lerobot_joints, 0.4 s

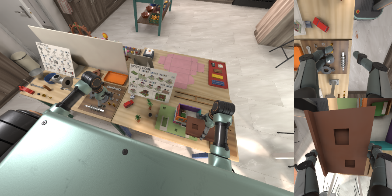R joints 3 6 102 7 -112 1, 401 -269 195, -13 0 -99, 99 1 -13, 126, tips 0 -74 146, 12 69 147, -12 69 147. L joints -10 45 114 44 -97 14, 368 394 244, 0 0 -100, -100 4 0, 50, tips 0 34 145, 12 -33 147, -12 -33 147. Torso joints 940. Base. Camera 117 20 888, 49 15 -86, 30 -96 0
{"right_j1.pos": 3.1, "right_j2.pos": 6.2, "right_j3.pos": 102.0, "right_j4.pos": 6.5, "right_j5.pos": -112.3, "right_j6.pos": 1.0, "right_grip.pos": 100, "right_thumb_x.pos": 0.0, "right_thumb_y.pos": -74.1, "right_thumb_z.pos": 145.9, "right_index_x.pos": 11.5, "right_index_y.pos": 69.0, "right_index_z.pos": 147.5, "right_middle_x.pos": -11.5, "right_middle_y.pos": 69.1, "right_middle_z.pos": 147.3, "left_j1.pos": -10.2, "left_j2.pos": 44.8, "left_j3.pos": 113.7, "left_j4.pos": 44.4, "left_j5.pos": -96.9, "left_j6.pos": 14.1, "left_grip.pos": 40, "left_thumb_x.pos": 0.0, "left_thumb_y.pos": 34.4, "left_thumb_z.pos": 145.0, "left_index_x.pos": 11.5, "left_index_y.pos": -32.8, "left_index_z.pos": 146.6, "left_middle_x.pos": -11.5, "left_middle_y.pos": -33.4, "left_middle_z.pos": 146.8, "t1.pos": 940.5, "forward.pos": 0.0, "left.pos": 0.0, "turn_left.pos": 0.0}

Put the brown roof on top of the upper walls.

{"right_j1.pos": 15.8, "right_j2.pos": -3.0, "right_j3.pos": 86.7, "right_j4.pos": -3.2, "right_j5.pos": -109.5, "right_j6.pos": -0.3, "right_grip.pos": 88, "right_thumb_x.pos": 0.0, "right_thumb_y.pos": -50.7, "right_thumb_z.pos": 151.9, "right_index_x.pos": 11.5, "right_index_y.pos": 48.3, "right_index_z.pos": 151.7, "right_middle_x.pos": -11.5, "right_middle_y.pos": 50.5, "right_middle_z.pos": 151.1, "left_j1.pos": -10.4, "left_j2.pos": 45.0, "left_j3.pos": 113.8, "left_j4.pos": 44.5, "left_j5.pos": -96.7, "left_j6.pos": 14.3, "left_grip.pos": 40, "left_thumb_x.pos": 0.0, "left_thumb_y.pos": 35.3, "left_thumb_z.pos": 145.0, "left_index_x.pos": 11.5, "left_index_y.pos": -32.9, "left_index_z.pos": 146.5, "left_middle_x.pos": -11.5, "left_middle_y.pos": -33.5, "left_middle_z.pos": 146.8, "t1.pos": 940.6, "forward.pos": 0.1, "left.pos": 0.0, "turn_left.pos": 0.0}
